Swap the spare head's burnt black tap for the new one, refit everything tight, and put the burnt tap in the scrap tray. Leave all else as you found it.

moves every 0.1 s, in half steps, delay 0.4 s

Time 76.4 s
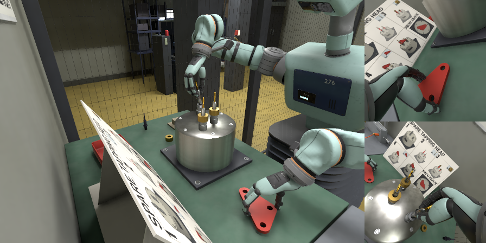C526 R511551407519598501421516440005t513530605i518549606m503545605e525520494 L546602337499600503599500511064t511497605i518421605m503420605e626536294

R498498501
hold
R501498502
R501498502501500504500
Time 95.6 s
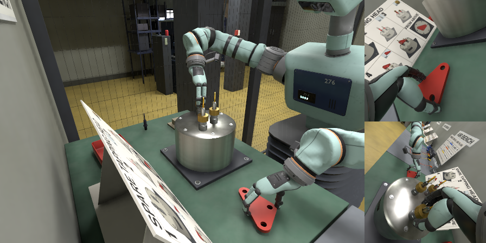C526 R513559408499600501511502401035t513515604i518564605m503563606e530515501 L546602337499600503599500511064t513497605i518421605m503421605e626536294

R503500501501470497500t500504500i500495500m500494500e482570459
R501500502t500499500i500495500m500494500
Rt499500500i500499500m500499499
Rt500507499i500496499m501497498
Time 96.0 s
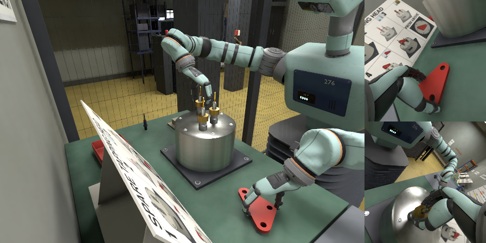C526 R513558407499600500576501435029t513518604i518560605m503559606e523525488 L546602337499600503599500511064t513497605i518421605m503421605e626536294

R501498502500510500500t501514497i499493498m501496498
R501498502500554500500t501518495i499491497m501495498
R503498501500598500500t501516496
R501498502500614500500t501516496i500490497m500493498
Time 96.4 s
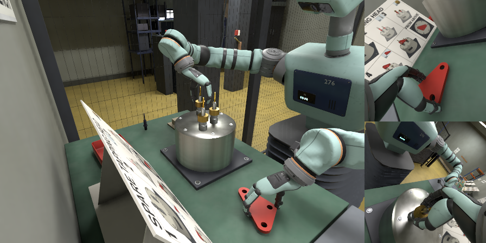C526 R513559407500600500581500441027t513518605i518558606m503556606e520533484 L546602337499600503599500511064t514497605i517421605m502421606e626536294

R501496502500616500500 Lt501467495i500522500
R501498502500616500500
R501498502498616501500
R504498502498618501500
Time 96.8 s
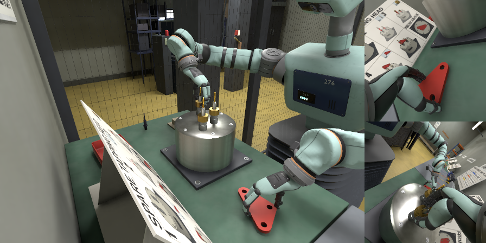C526 R513559407500600501541501409024t513521604i518557605m504557605e522532492 L546602337499600503599500511064t514497605i517421605m502421606e626536294

R502498503500618500500
R502498503500618500500
R504498502501618502500
R504498502501618502500
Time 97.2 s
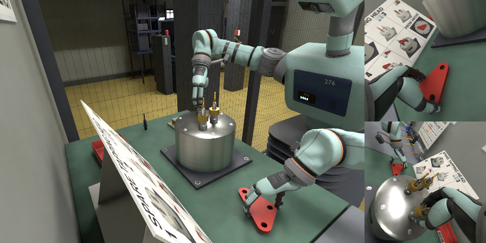C526 R513559407500600501456501410023t513521604i519557605m503557606e527524502 L546602337499600503599500511064t513497605i518421605m502421606e626537294

R504498502501618502500 Lt500467495m501511499
R504498502504618502500
R505498504506610501500t501510497i499492498m500494498e560402382
R505498504503588501500t500503500i500498500m500498500e581400392
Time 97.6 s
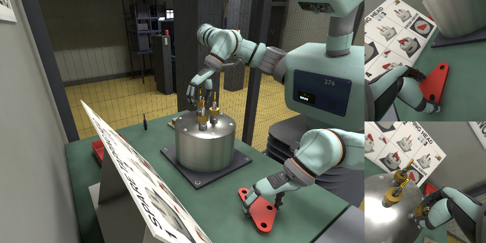C526 R513559407502600500405502469023t513521604i519557605m503557606e527512490 L546602337499600503599500511064t513497605i518421605m502421606e626536294

R504496502501550502500t499499500i500501500m500501500e568432425
R502496503499478503500t499499500i500501500m500502500
R501498504500414500500t499498500i500501500
R502498506499386498500t500497500i500501500m500502500
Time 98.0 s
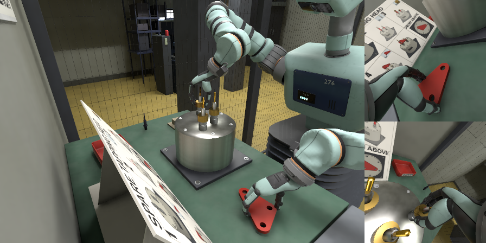C526 R513559407502600500419501559024t514521604i519557605m503557606e534493467 L546602337499600503599500511064t511497605i518421606m503420606e626536294

R502496503497384499500t500496500i500503500m500505500
R503496501498384501500t500496500i499504500
R501498502498384501500i499503500 Lt503467495m500512499
R501498502497382499500i499501500m500500499
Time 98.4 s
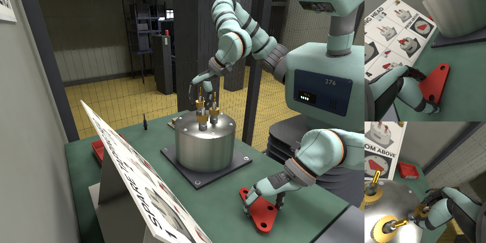C526 R513559407501600501405501533028t513519604i519561605m503559606e540487467 L546602337499600503599500511064t511497605i518421606m503420606e626536294

R501496504499384498500
R501496504499384498500
R500498500497384499500
R499498498497384499500
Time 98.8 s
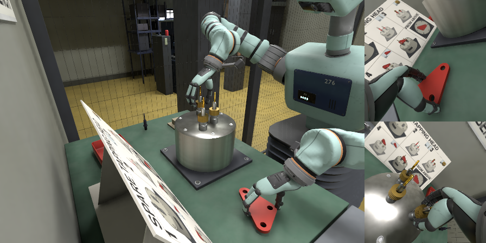C526 R514559407501600501416501446036t513516604i518564605m503564606e532501491 L546602337499600503599500511064t511497605i518421606m503420606e626536294

R499498498498382497500e470540463
R502496499499382496500
R505496497499388496500t500503500i500496500m500497500 Lt504467495
R507496496501412497500t500505500i500495500m500496500e464560423
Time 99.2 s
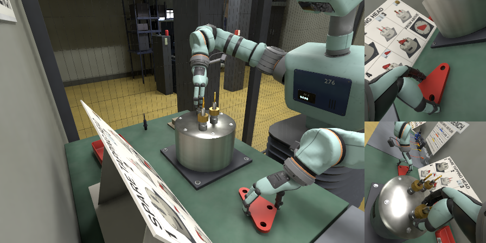C526 R513559408498600502489502401036t513515604i518564605m503563605e531513502 L546602337499600503599500511064t512497605i518421606m503420606e626536294

R506496498499440498500i500495500m500496500e468590435
R504498502499470498500t500504500i500495500m500496500e481568457
R501500502t500499500i500495500m500496500
Ri500499500m500496500
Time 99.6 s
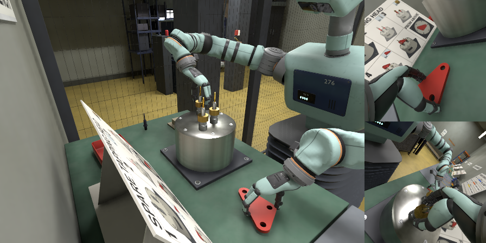C526 R513559407499600500568501426033t513516604i518562605m503562605e524521491 L546602337499600503599500511064t513497605i518421606m503420605e626536294

R504498499502510499500t500503499i500497499m501500500
R503498501502554499500t500510498i500493498m500499499
R502498503502598499500t501517496i499490497m500497498
R502496503500614500500t502517496i499490497m500496498
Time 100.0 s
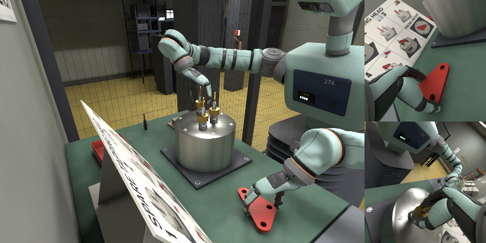C526 R513559407499600499581500441027t513518605i518558606m503558605e520533484 L546602337499600503599500511064t514497605i518421606m503421605e626536294

R501496502498618501500i499489497m500495498
R501498502498616501500
R503498501498616501500
R503498501500618500500
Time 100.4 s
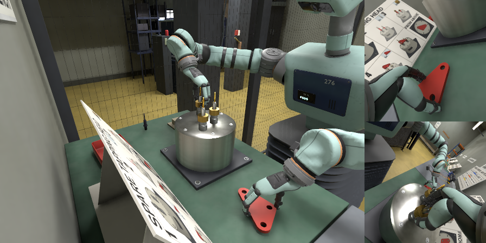C526 R513559407500600501552501414025t512520604i518557605m503557605e522532492 L546602337499600503599500511064t514497605i518421606m503421605e626536294

R502496503500618500500
R502496503498618501500
R504498502499618503500
R504498502501618502500
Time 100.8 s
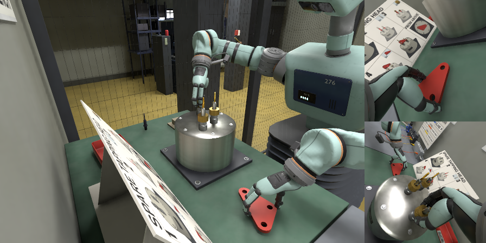C526 R513559407500600502455502410023t512521604i518557605m503558604e527524502 L546602337499600503599500511064t514497605i518421606m503421605e626536294

R504498502503618501500 Lt501467495
R504498502503618501500e533416385
R504498502504610502500t501510498i499491498m500496499e560402382
R505498504504588502500t500503500i500497500m500499500e577406392
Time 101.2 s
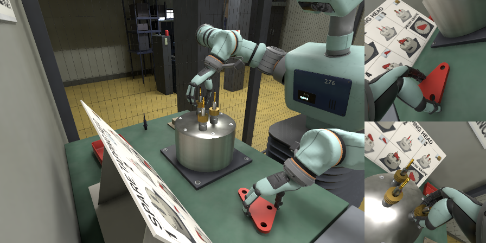C526 R513559407502600500402501479023t513521604i518557605m503558604e527512490 L546602337499600503599500511064t514497605i518421606m503421605e626536294

R505496504501550502500t500499500i500501500m500501500e568432425
R502496503500478500500t500499500i500501500m500502500
R501496504500414500500t500498500i500501500m500502500
R502498506498388501500t500497500i500501500m500502500
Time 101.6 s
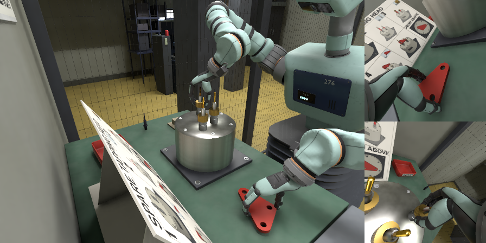C526 R513559407501600500419501559024t513521604i518558605m503558604e534493467 L546602337499600503599500511064t513497605i518421606m503421605e626536294

R502498503498384501500t500496500i500502500m500502500
R501496502500382500500i500502499
R501496502499382498500i500502499
R501498502497384499500t499499500m500501500
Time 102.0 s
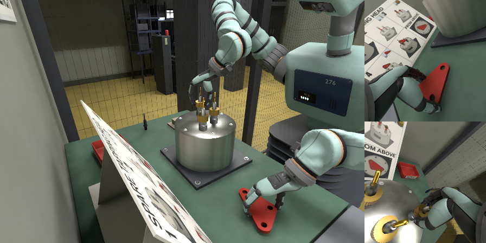C526 R513559407501600501405501533028t514520604i519561606m503560605e540487467 L546602337499600503599500511064t513497605i518421606m503421605e626536294

R502498503497384499500t499499500i499501500
R501496504499382498500m500501500
R498496501499382498500
R499498498496384498500m501501500
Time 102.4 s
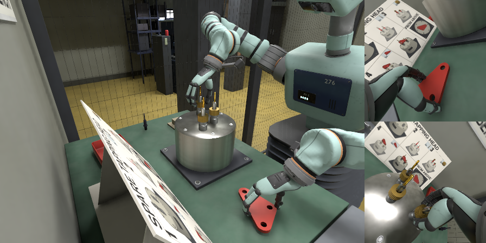C526 R514559407501600502416502446034t514516604i519563605m503562605e532501491 L546602337499600503599500511064t513497605i518421606m503421605e626536294

R502498499498384497500
R502498499499382498500e465536441
R503496498498388497500t500503500i500497500m500497500
R505496497499410496500t500504500i500495500m500496500e466558424
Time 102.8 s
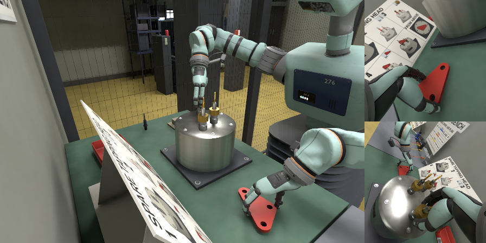C526 R513559408499600502489502401035t513516604i518564605m503563605e531513502 L546602337499600503599500511064t513497605i518421606m503421605e626536294

R506496498501438497500t500504500m500496500e469592436
R503500501500470500500t500504500i500495500m500496500e482568459
R501500502t500499500i500496500m500496500
Ri500501500m500496500
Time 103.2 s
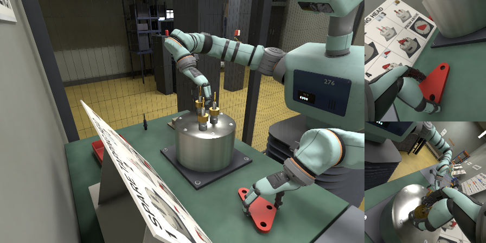C526 R513559407499600500567501426033t513517604i518562605m504562605e524521492 L546602337499600503599500511064t513497605i518421606m503421605e626536294

R503498501502500499500t500501500i500499500m500501500
Rt500509499i500495499m500499500
Rt501513497i500492498m500498499
Rt500507499i500495499m500499500
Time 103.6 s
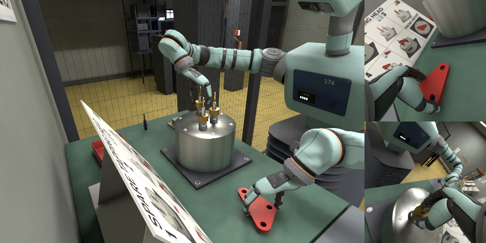C526 R513559407499600499581500441027t513519604i518559605m504558605e521533484 L546602337499600503599500511064t513497605i518421606m503421605e626536294

R504496502t500508498i500494498m500498499
R504496502500530500500t500510498i499493498m500497499
R503496501500580500500
R503496501500608500500t501511497i499492498m500497499
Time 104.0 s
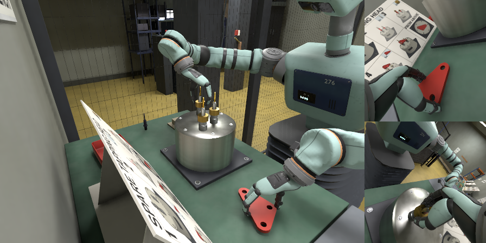C526 R513559407500600500581500441025t513520604i518558605m504558605e520533483 L546602337499600503599500511064t513497605i518421606m503421605e626536294

R502496503498616501500t501512497
R501498502498618501500t502514497i500491498m500496499
R501498502500616500500t502514497i500489498m500494499
R501496502500616500500t502515496i500489497m500494498 Lt500467495i499522499
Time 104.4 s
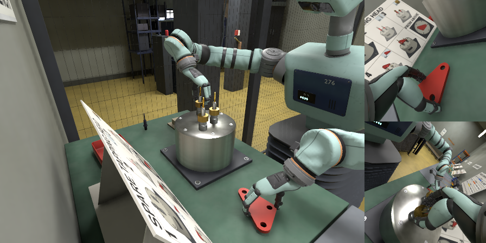C526 R513559407500600501551501414025t512520604i518557605m504557605e522532490 L546602337499600503599500511064t513497605i518421606m503421605e626536294

R503498501498618501500
R503498501499618503500
R502498503501618502500
R502498503501618502500
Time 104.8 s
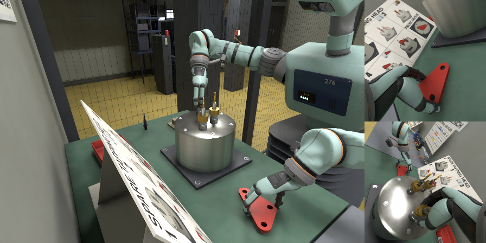C526 R513559407501600502465502406024t512521604i518557605m503558605e527525502 L546602337499600503599500511064t513497605i518421606m503421605e626536294

R502498503501618502500
R502496503503616501500
R504498502504616499500t502513496i498489497e546410382
R504498502506600501500t501507499i499495499m500497500e571400384
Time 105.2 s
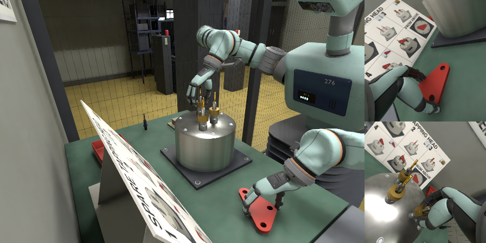C526 R513559407502600500405502469023t513522604i519557605m503558605e527514492 L546602337499600503599500511064t511497605i518421605m503421605e626536294

R505496504504574502500t499500500i501500500m500500501e580414400
R503494505501514504500t499499500i501501500m500501500e546454461
R502496503499440503500t499498500i500501500m500502499 Lt503467495
R501498504500396500500t499497500i499501500m500502499
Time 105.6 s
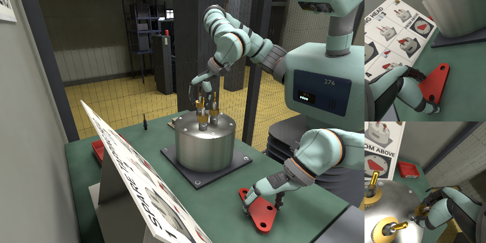C526 R513560407502600500415502552023t513522604i518557605m503558605e532496470 L546602337500600503599500511064t511497605i518421605m503421605e626536294

R501498504499386498500t500496500i500502500m500503500
R502498503499384498500i500502500
R501496502498382501500
R501496502498382501500t500498500i499501500m500501500
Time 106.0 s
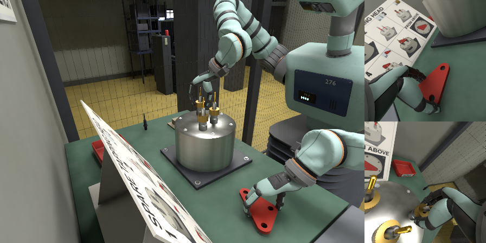C526 R514559407501600500410501543028t513520604i519561606m503560605e541485464 L546602337499600503599500511064t512497605i518421605m503421605e626536294

R502498503499382498500
R501498504499384498500i499501500m500501500
R499496503497384499500
R498496501497384499500
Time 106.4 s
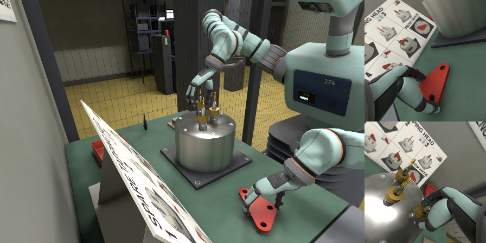C526 R514559407501600501410501456034t513517604i519563606m503562605e533499488 L546602337499600503599500511064t512497605i518421605m503421605e626536294

R499498498498384497500
R501498497499384496500
R502498499498382497500i500499500e463534428
R506496498498398497500t500505500i500494500m500495500e466536421
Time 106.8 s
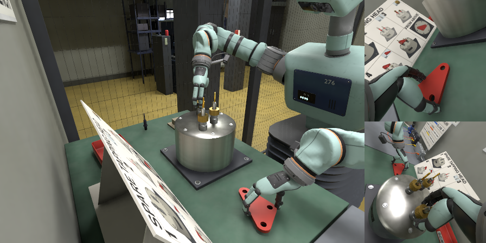C526 R513559408499600502478502402035t513515604i518563606m503563605e532512502 L546602337499600503599500511064t512497605i518421605m503421605e626536294

R508494497501424497500e466578429
R504498499502456499500i500494500m500495500e475584445
R500502500500484500500t500499500i500494500m500495500
R503498501500496500500i500498500m500495500
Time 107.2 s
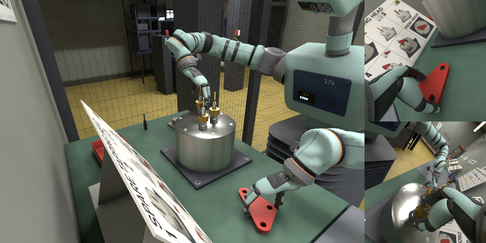C526 R513559408499600500561501421035t513515604i518563606m503563605e525520494 L546602337499600503599500511064t512497605i518421605m503421605e626536294

Ri500499499m500498500
R501498502502530499500t500507499i500494498 Lt504467495
R501498502502580499500t501513498i499491498m501498499
R502498503500608500500t501513498i499491498m500497499
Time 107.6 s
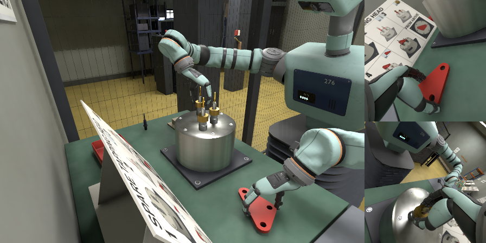C526 R513559407499600499581500441027t513518604i518558606m503557605e521533484 L546602337499600503599500511064t512497605i518421605m503421605e626536294

R501498504498616501500t501513497i499490497m500496498
R501498502498618501500t502514497i499488497m500494498
R501498502498616501500i499487496
R502498503497616499500
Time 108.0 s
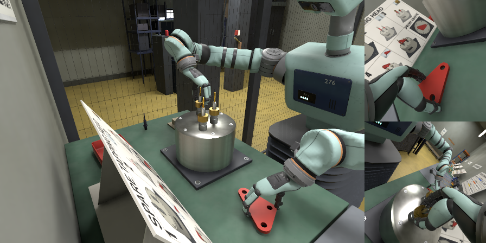C526 R513559407499600501551501414025t512519604i518556605m503557605e522532490 L546602337499600503599500511064t514497605i517421605m503421605e626536294

R502498503499618498500
R502498503500618500500 Lt501467495m501511500
R502498503501618502500
R505498504501618502500
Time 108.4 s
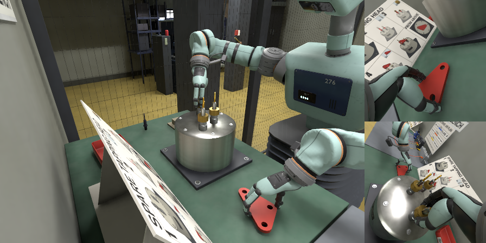C526 R513559407499600502476502403024t512520604i518556605m503557605e527524502 L546602337499600503599500511064t514497605i517421605m503421605e626536294

R505498504501618502500
R505498504501618502500
R507498503503618501500i499488497e546410382
R507498503504602499500t500506499i500494499m500497499e571400384
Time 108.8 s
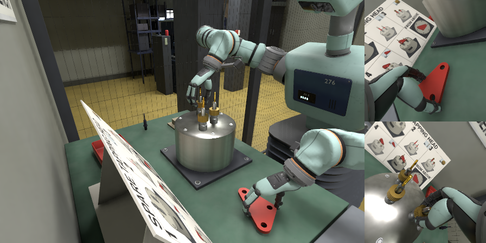C526 R513559407502600500405502468024t513521604i518556605m503557605e527514492 L546602337499600503599500511064t514497605i517421605m504421606e626536294

R505498504504576502500t499500500i500499500m500501500e580416400 Lt500467495
R504496502499514503500t499499500i500501500e544458461
R502496503498440501500t499498500i499501500m500502500
R502498506500396500500t500497500i499501500m500501500
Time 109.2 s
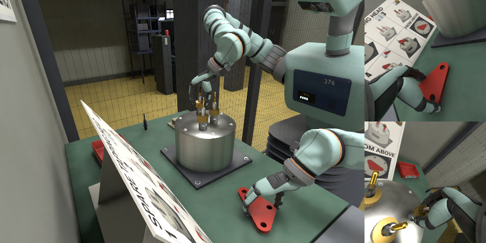C526 R513560407502600500415502553024t514521604i518557606m503557605e532496470 L546602337500600503599500511064t514497605i518421605m504421606e626536294

R501498504500384500500t500496500i500502499m500503500
R503498501499382498500t500496500i500504499m500505500
R503496501497384499500
R501496502497384499500i500502500
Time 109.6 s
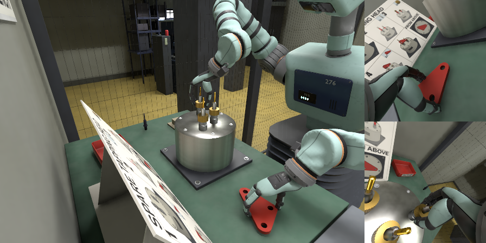C526 R513559407501600500410501543028t513519604i518560606m503559605e541486464 L546602337499600503599500511064t512497605i518421605m504421606e626536294

R502498503497382499500
R501498504497382499500
R499496503497384499500
R500496500499384498500
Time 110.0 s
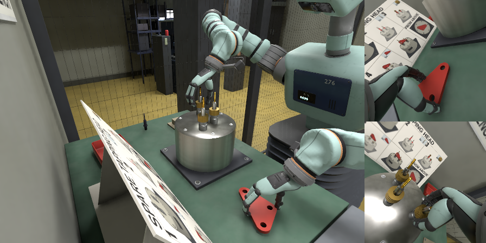C526 R513559407501600501406501466035t513516604i518563605m503563605e533499488 L546602337499600503599500511064t512497605i518421605m504420606e626536294

R499498498499384498500
R501498497498382497500
R503496498498384497500t500501500m501499500e463534428
R506496498498400497500t500505500i500495500m501495500e468538428
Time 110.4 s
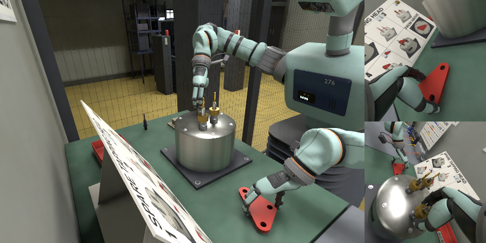C526 R513559408499600502478502402037t513515604i518564605m503564605e532512502 L546602337499600503599500511064t512497605i518421605m504420606e626536294

R508494497501424497500e467578430 Lt503467495m500512499
R504498499501454497500t500505500i500495500m500495500e475582445
Rt500499500i500495500m500495500
R503498501i500495500m500495500
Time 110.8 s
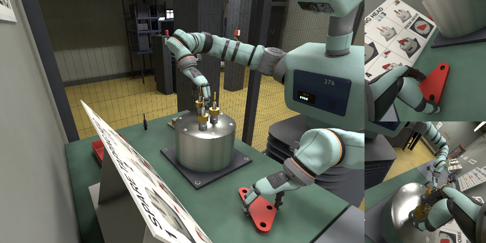C526 R513559408499600500561501421036t513515604i518564605m503564605e525520494 L546602337499600503599500511064t512497605i518421605m504420606e626536294

Rt499500500i500499500m500499500
Rt500508499i500496499m500498499
R501498502500530500500t501514497i500493498m500497498
R501498502501578502500t501518496i499490497m500495498
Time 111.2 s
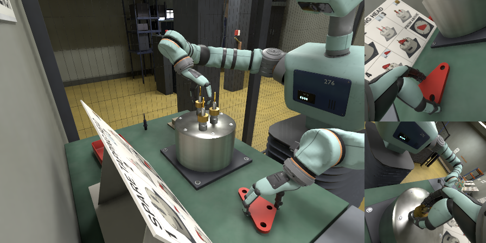C526 R513559407500600499581500441027t513518605i518558606m504558606e521533484 L546602337499600503599500511064t513497605i518421605m504421606e626536294

R502498503501608502500t501516496
R502498503500616500500t501516496i499489497m500494498
R501498502498618501500m500493498
R501498502498618501500
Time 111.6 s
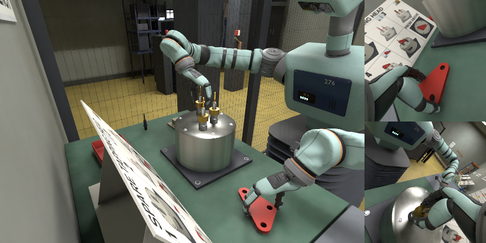C526 R513559407500600501569501427024t513520604i518557605m504557605e521533486 L546602337499600503599500511064t513497605i518421605m504421606e626536294

R502498503497616499500t502515496
R502498503500616500500
R502498503500618500500
R502498503498618501500
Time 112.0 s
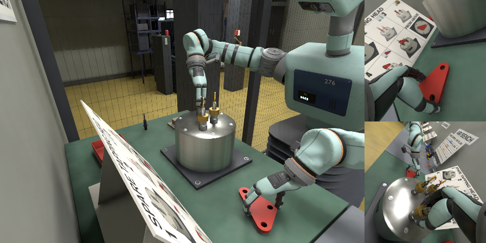C526 R513560407500600502487502401023t512521604i518557605m503557605e526527501 L546602337499600503599500511064t513497605i518421605m504421606e626536294

R504498502501618502500
R504498502503618501500
R504498502504618502500
R505498504506618501500e545412380
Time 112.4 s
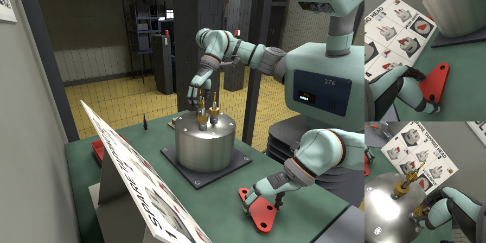C526 R513560407501600501421502439023t512521604i518557605m503557605e527517497 L546602337499600503599500511064t513497605i518421605m504421606e626536294

R505498504503600501500t501507499i500495499m500497499e571402387
R505498504501576502500t499500500i500499500m500501500e579416403
R503494505501516502500t499499500i500501500e545456460
R502496503501440502500t499498500i499501500m500501500
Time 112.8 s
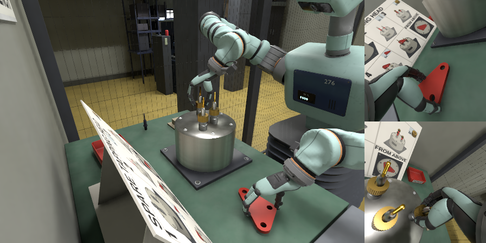C526 R513560407502600500406502534023t513521604i518557605m503557605e529502476 L546602337499600503599500511064t513497605i518421605m504421606e626536294

R501498504500396500500t499497500i499501500m500502500
R501498504499384498500t500496500i500502500m500503500
R501496502497382499500t500496500i500504500m500505500
R503496501498384501500i500503499
